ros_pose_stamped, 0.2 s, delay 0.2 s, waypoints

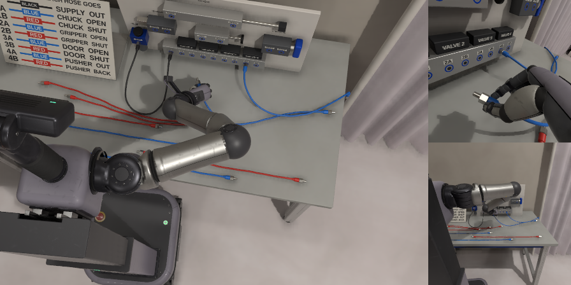R 459 -292 870, 57 17 -80, 30 -95 1, 3, tips 15 28 105, 14 49 106, 5 38 52, -9 37 47. Base. Camera -178 -425 2281, 30 4 -95, 9 -100 -2
pose: {position: {x: 0.4589, y: -0.2924, z: 0.8697}, orientation: {x: -0.938, y: -0.144, z: -0.313, w: 0.044}}
gripper: {position: 0.0028}
thumb: {thumb_x: 0.0148, thumb_y: 0.0279, thumb_z: 0.1049}
index: {index_x: 0.0135, index_y: 0.0485, index_z: 0.1058}
middle: {middle_x: 0.0052, middle_y: 0.0381, middle_z: 0.0525}
ring: {ring_x: -0.0090, ring_y: 0.0365, ring_z: 0.0468}
base: {forward: 0.0000, left: 0.0000, turn_left: 0.000}

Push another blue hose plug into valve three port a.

pose: {position: {x: 0.4870, y: -0.3377, z: 0.8669}, orientation: {x: -0.950, y: -0.016, z: -0.313, w: 0.004}}
gripper: {position: 0.0000}
thumb: {thumb_x: 0.0158, thumb_y: 0.0389, thumb_z: 0.1017}
index: {index_x: 0.0154, index_y: 0.0379, index_z: 0.1023}
middle: {middle_x: 0.0052, middle_y: 0.0382, middle_z: 0.0524}
ring: {ring_x: -0.0090, ring_y: 0.0356, ring_z: 0.0468}
base: {forward: 0.0006, left: -0.0003, turn_left: 0.001}
